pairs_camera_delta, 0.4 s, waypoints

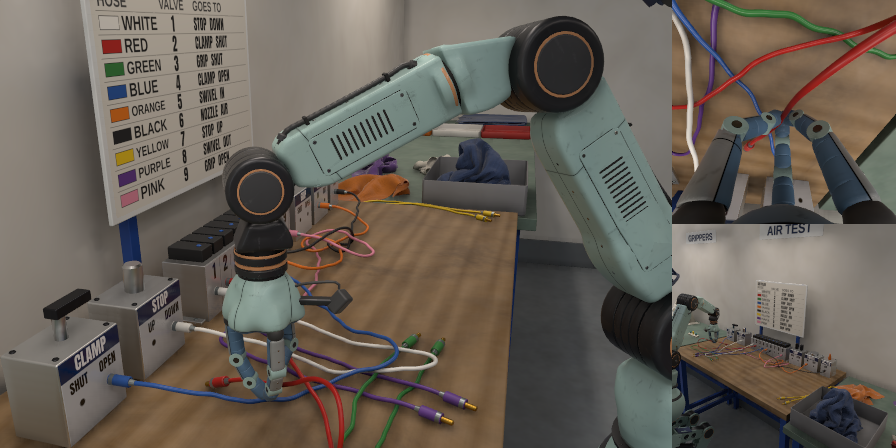R -83 197 735, 1 95 30, -56 25 -79, 0, tips 0 -9 146, 4 0 148, -5 1 149. Base. Camera 461, -1 -95 -30

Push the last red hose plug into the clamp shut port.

position x=+17 y=+13 z=+16 rotation rx=+0.5 ry=-1.2 rz=-0.4 grip=+52 thumb thumb_x=+0 thumb_y=+29 thumb_z=-21 index index_x=-40 index_y=-21 index_z=-42 middle middle_x=+41 middle_y=-22 middle_z=-43 | base forward=+0 left=+0 turn_left=+0.0
